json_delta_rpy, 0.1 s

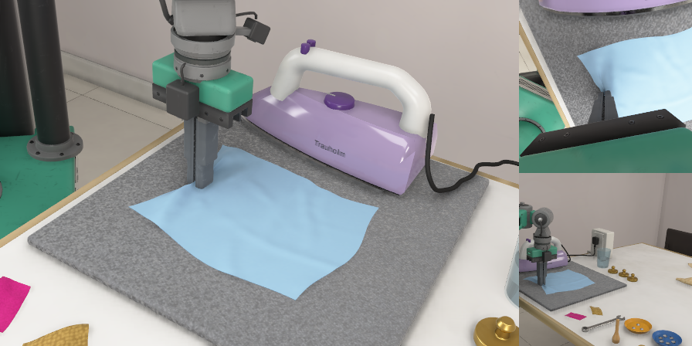R 238 347 25, 0 0 -100, 74 67 0, 2. Camera 885 234 471, -80 23 -56, 24 97 7

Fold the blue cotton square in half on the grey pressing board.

{"arm": {"grip": 0.00}}
